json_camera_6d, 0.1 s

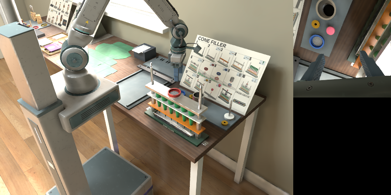R 151 -109 1223, 7 82 57, -32 56 -76, 68. Base. Camera 832, -7 -81 -58
{"arm": {"position": [0.151, -0.109, 1.223], "rotation": [0.944, 0.134, -0.301, -0.322, 0.561, -0.762], "gripper": 0.068}, "base": [0.000, 0.000, 0.000]}

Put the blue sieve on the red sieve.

{"arm": {"position": [0.162, -0.104, 1.270], "rotation": [0.950, 0.117, -0.290, -0.303, 0.569, -0.765], "gripper": 0.068}, "base": [0.000, 0.000, 0.000]}
